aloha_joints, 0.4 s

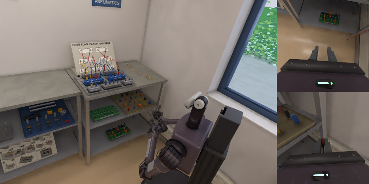R joints 6 50 -30 85 49 -66 -127, 512 -579 486, 37 -82 -44, -91 -41 0, 11. L joints 21 -5 -59 108 -50 -102 93, 378 -145 562, 56 -14 -82, -25 -97 -1, 30. Torso joints 365. Base. Camera -53 888 1612, 43 -75 -51, -82 -56 14
[0.371, -0.079, -1.025, 1.879, -0.868, -1.781, 1.632, 0.27, 0.104, 0.868, -0.525, 1.490, 0.852, -1.152, -2.208, 0.10, 0.365, 0.000, 0.000, 0.000]

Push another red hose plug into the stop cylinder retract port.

[0.378, -0.072, -1.034, 1.873, -0.870, -1.770, 1.646, 0.27, 0.104, 0.860, -0.527, 1.481, 0.855, -1.144, -2.209, 0.00, 0.407, 0.000, 0.000, 0.000]
